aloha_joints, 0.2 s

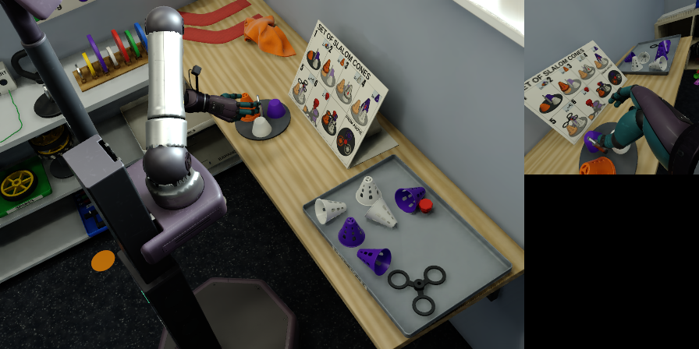R joints -49 56 14 108 94 -77 52, 451 258 169, 84 13 -53, 15 -99 0, 67, tips 15 5 124, 24 88 126, 6 88 126, -10 40 66, -21 39 60. Torso joints 784. Base. Camera -191 -992 1434, 29 58 -76, 79 -60 -16
[-0.857, 0.976, 0.238, 1.885, 1.632, -1.340, 0.914, 0.70, 0.015, 0.005, 0.124, 0.024, 0.088, 0.126, 0.006, 0.088, 0.126, -0.010, 0.040, 0.066, -0.021, 0.039, 0.060, 0.784, 0.000, 0.000, 0.000]

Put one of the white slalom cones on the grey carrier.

[-0.748, 0.840, 0.239, 2.061, 1.533, -1.185, 0.799, 0.70, 0.015, 0.006, 0.124, 0.024, 0.088, 0.126, 0.006, 0.088, 0.126, -0.010, 0.040, 0.066, -0.021, 0.039, 0.060, 0.784, 0.000, 0.000, 0.000]
